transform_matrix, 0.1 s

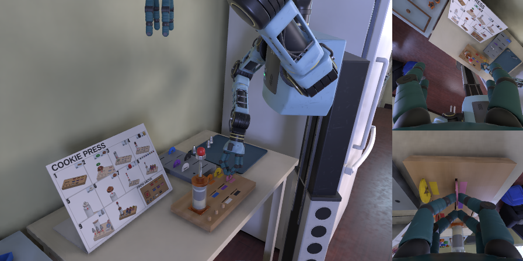R 214 -101 72, 18 36 -91, -84 55 5, 0, tips 18 -7 130, 19 5 130, -19 5 130, -19 -5 130. L 449 194 669, 0 0 -100, 0 -100 0, 112, tips 19 66 131, 19 -66 131, -19 -66 131, -19 66 131. Base. Camera 350 978 745, 1 -91 -41, -100 -2 2
right matrix: -0.517 -0.837 0.181 0.214 -0.755 0.545 0.364 -0.101 -0.404 0.051 -0.913 0.072; gripper: 0.000; thumb: 0.018 -0.007 0.130; index: 0.019 0.005 0.130; middle: -0.019 0.005 0.130; ring: -0.019 -0.005 0.130
left matrix: 1.000 0.001 -0.002 0.449 0.001 -1.000 -0.001 0.194 -0.002 0.001 -1.000 0.669; gripper: 0.112; thumb: 0.019 0.066 0.131; index: 0.019 -0.066 0.131; middle: -0.019 -0.066 0.131; ring: -0.019 0.066 0.131
base: 0.000 0.000 0.000

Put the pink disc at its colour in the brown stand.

right matrix: -0.517 -0.837 0.181 0.214 -0.755 0.545 0.365 -0.101 -0.404 0.052 -0.913 0.065; thumb: 0.018 0.011 0.120; index: 0.020 -0.025 0.108; middle: -0.019 -0.023 0.110; ring: -0.019 0.023 0.110
left matrix: 1.000 0.001 -0.001 0.449 0.001 -1.000 -0.002 0.194 -0.001 0.002 -1.000 0.669
